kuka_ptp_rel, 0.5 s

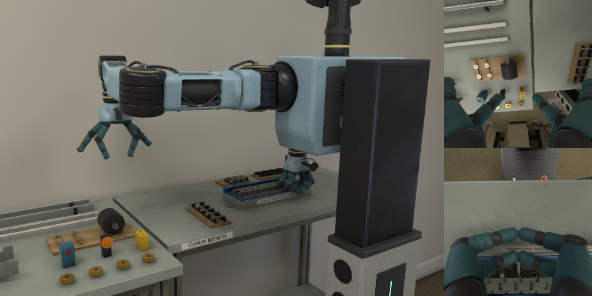R joints 57 41 -92 129 55 -87 0, 284 -92 28, 0 0 -100, 0 100 0, 0, tips 19 -7 109, 19 8 109, -19 8 109, -19 -8 109. L joints 89 96 -82 109 -88 97 -83, 372 474 221, 0 0 -100, -11 -99 0, 112, tips 19 92 115, 19 -92 115, -19 -32 131, -19 31 132. Torso joints 765. Base. Camera -739 828 483, 83 -51 -22, -52 -85 1

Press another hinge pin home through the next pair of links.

R: PTP_REL {A1 0.51, A2 -0.43, A3 0.78, A4 -2.22, A5 1.15, A6 0.49, A7 -1.84}
R: SET_thumb({thumb_x 0.0, thumb_y 8.7, thumb_z -8.1})
R: SET_index({index_x 0.0, index_y -13.4, index_z -12.6})
R: SET_middle({middle_x 0.0, middle_y -12.9, middle_z -12.2})
R: SET_ring({ring_x 0.0, ring_y 13.6, ring_z -12.8})
L: PTP_REL {A1 -0.04, A2 -0.25, A3 -0.04, A4 -0.26, A5 -0.04, A6 0.00, A7 -0.01}
